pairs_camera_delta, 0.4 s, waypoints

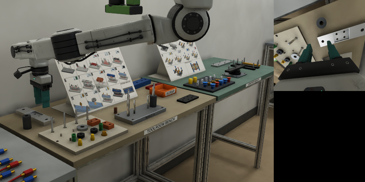R -390 48 1397, -1 95 30, -67 -23 70, 52. Base. Camera 570, 2 -95 -30

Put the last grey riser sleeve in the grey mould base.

position x=-58 y=+27 z=-20 rotation rx=+0.1 ry=-6.1 rz=-1.3 | base forward=+0 left=+0 turn_left=+0.0
